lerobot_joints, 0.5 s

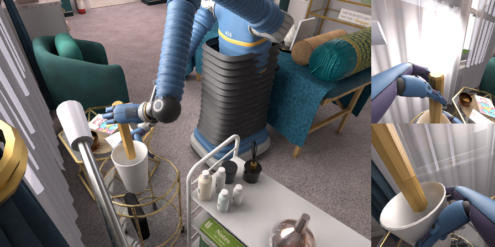R joints 50 -2 -55 76 -8 -45 114, 854 320 647, 35 79 -50, 92 -40 1, 116, tips 16 -44 128, 23 115 139, 6 114 140, -10 111 138. L joints 132 -1 146 88 -74 -81 -79, 859 335 906, 0 -76 -65, -96 18 -21, 39, tips 15 -16 146, 24 -70 143, 6 -70 143, -10 -65 139. Torso joints 227. Camera 1012 1059 1433, -39 -67 -63, -86 51 -1
{"right_j1.pos": 49.6, "right_j2.pos": -2.2, "right_j3.pos": -55.1, "right_j4.pos": 76.2, "right_j5.pos": -8.2, "right_j6.pos": -45.2, "right_j7.pos": 113.7, "right_grip.pos": 100, "right_thumb_x.pos": 15.6, "right_thumb_y.pos": -43.7, "right_thumb_z.pos": 127.9, "right_index_x.pos": 23.1, "right_index_y.pos": 115.1, "right_index_z.pos": 139.4, "right_middle_x.pos": 5.9, "right_middle_y.pos": 113.6, "right_middle_z.pos": 140.4, "right_ring_x.pos": -10.3, "right_ring_y.pos": 110.7, "right_ring_z.pos": 137.5, "left_j1.pos": 132.5, "left_j2.pos": -1.3, "left_j3.pos": 146.3, "left_j4.pos": 88.1, "left_j5.pos": -73.5, "left_j6.pos": -81.2, "left_j7.pos": -79.4, "left_grip.pos": 34, "left_thumb_x.pos": 15.2, "left_thumb_y.pos": -15.9, "left_thumb_z.pos": 145.9, "left_index_x.pos": 23.8, "left_index_y.pos": -70.4, "left_index_z.pos": 143.2, "left_middle_x.pos": 6.1, "left_middle_y.pos": -70.4, "left_middle_z.pos": 142.6, "left_ring_x.pos": -10.5, "left_ring_y.pos": -65.0, "left_ring_z.pos": 139.2, "t1.pos": 226.7}

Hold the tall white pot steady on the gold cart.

{"right_j1.pos": 49.7, "right_j2.pos": -2.2, "right_j3.pos": -55.1, "right_j4.pos": 76.2, "right_j5.pos": -7.7, "right_j6.pos": -45.3, "right_j7.pos": 113.5, "right_grip.pos": 100, "right_thumb_x.pos": 16.5, "right_thumb_y.pos": -38.5, "right_thumb_z.pos": 131.2, "right_index_x.pos": 22.1, "right_index_y.pos": 106.8, "right_index_z.pos": 141.5, "right_middle_x.pos": 6.0, "right_middle_y.pos": 110.3, "right_middle_z.pos": 140.8, "right_ring_x.pos": -10.3, "right_ring_y.pos": 110.5, "right_ring_z.pos": 137.5, "left_j1.pos": 122.8, "left_j2.pos": -1.0, "left_j3.pos": 146.6, "left_j4.pos": 86.4, "left_j5.pos": -66.8, "left_j6.pos": -82.2, "left_j7.pos": -87.9, "left_grip.pos": 21, "left_thumb_x.pos": 17.2, "left_thumb_y.pos": -43.5, "left_thumb_z.pos": 144.7, "left_index_x.pos": 20.3, "left_index_y.pos": -45.3, "left_index_z.pos": 134.1, "left_middle_x.pos": 6.1, "left_middle_y.pos": -57.7, "left_middle_z.pos": 137.6, "left_ring_x.pos": -10.3, "left_ring_y.pos": -63.4, "left_ring_z.pos": 138.9, "t1.pos": 227.0}
